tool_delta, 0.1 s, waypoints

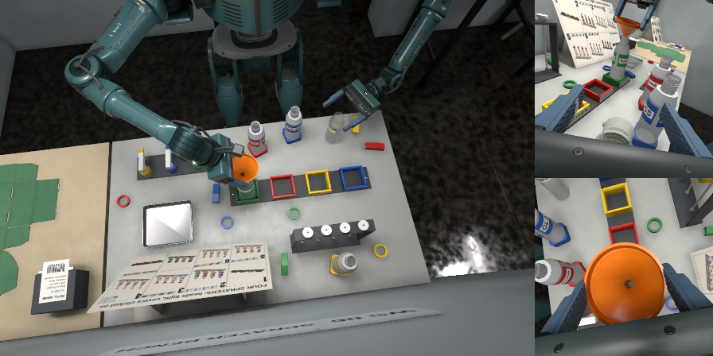R -82 796 318, 49 87 7, 13 0 -99, 86. L 204 855 516, -83 14 -55, -55 0 83, 92. Base. Camera 1021, -1 94 34, 100 1 0

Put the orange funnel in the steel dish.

R508500486500500500495 L501500500500500500500 B500500500
